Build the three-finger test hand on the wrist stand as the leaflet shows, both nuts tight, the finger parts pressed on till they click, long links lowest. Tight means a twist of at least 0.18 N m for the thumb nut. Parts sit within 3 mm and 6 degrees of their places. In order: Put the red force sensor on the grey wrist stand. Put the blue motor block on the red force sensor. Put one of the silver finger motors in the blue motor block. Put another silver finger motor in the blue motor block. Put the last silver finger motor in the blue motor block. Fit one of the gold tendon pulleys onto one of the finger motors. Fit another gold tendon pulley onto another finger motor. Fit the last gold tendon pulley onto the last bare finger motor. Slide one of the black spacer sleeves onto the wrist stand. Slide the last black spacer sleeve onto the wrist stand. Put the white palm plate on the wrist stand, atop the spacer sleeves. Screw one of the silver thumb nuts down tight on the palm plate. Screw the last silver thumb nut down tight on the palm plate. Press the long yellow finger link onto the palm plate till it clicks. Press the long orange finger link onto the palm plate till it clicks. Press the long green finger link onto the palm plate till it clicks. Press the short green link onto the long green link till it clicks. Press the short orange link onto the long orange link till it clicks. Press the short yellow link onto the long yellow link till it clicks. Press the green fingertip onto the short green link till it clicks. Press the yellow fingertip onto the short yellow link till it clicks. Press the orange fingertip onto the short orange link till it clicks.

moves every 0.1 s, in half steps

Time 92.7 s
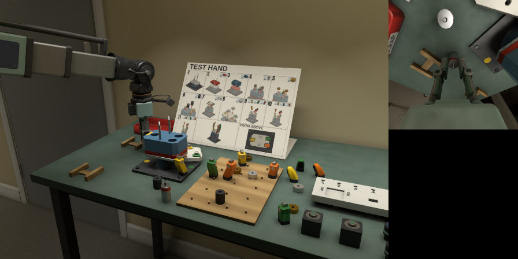C520 R455600507500600500532500405023e437538490

R503396490
R505380481
R512382471
R516392461
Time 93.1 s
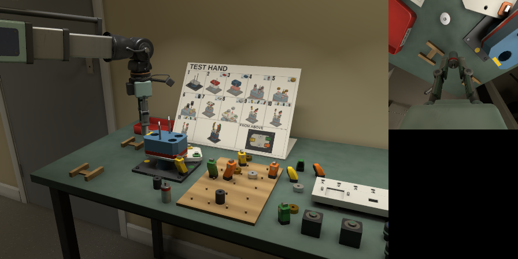C520 R456581505500600500532500405023e437522488

R525414445
R533436426
R543458405498502501500
R548476394
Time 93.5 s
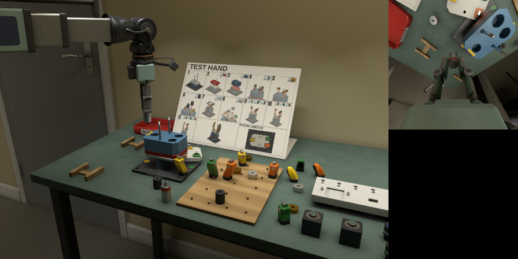C520 R461569493499600500532501405023e441511478

R540498413497500499500
R526516442
R514524471
R507520484
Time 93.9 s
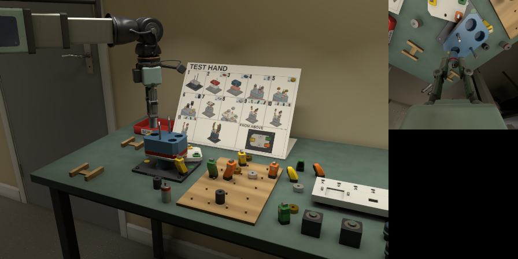C520 R466570481500600499532500405023e445512468

hold
R500506496
hold
hold
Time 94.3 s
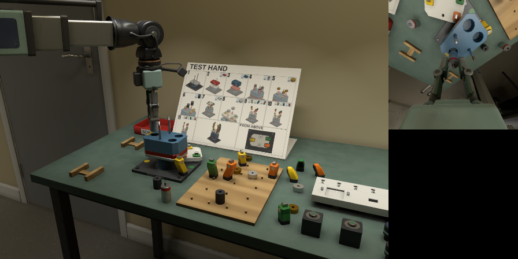C520 R467571480500600499532499405023e445513467

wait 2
R501504502
R501508502
R501512502
R501514502
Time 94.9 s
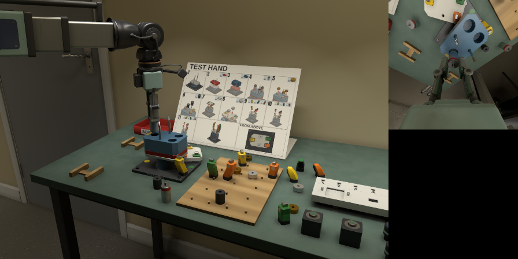C520 R467573480500600499532499405023e445514467

R500514500
R500514500
R500514500
R501512502
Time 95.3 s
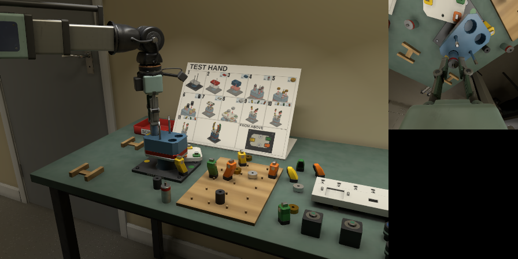C520 R467575480500600499532499405023e445516467

R501508502
hold
hold
R500520500
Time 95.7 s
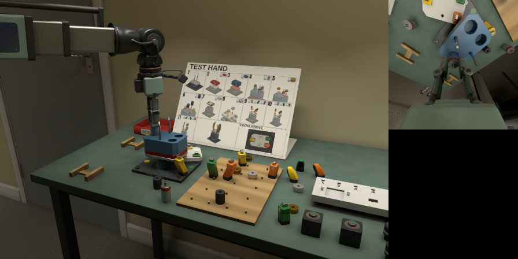C520 R467576480500600499532499405023e445517468

R499538498
R499544498
R501532497
R501518497
